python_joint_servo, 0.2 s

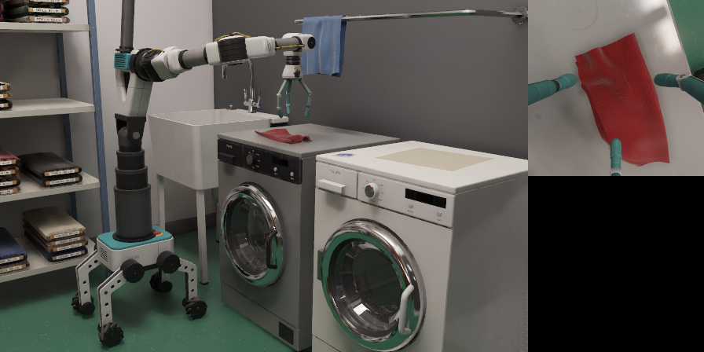R joints 129 73 -119 83 -82 94 63, 523 -487 964, 0 0 -100, -57 82 0, 109, tips 0 -61 200, 53 30 200, -53 30 200. Torso joints 280. Base. Camera -953 -2277 1242, 58 78 -23, 80 -60 0
arm.servo_j([2.250, 1.272, -2.085, 1.443, -1.423, 1.640, 1.101])
arm.gripper.move(0.109)
arm.move_thumb(0.000, -0.061, 0.200)
arm.move_index(0.053, 0.030, 0.200)
arm.move_middle(-0.053, 0.030, 0.200)
torso.move(0.280)
base.move(0.000, 0.000, 0.000)

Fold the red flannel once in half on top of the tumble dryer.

arm.servo_j([2.245, 1.274, -2.085, 1.451, -1.424, 1.630, 1.097])
arm.gripper.move(0.107)
arm.move_thumb(0.000, -0.059, 0.200)
arm.move_index(0.051, 0.029, 0.200)
arm.move_middle(-0.051, 0.029, 0.200)
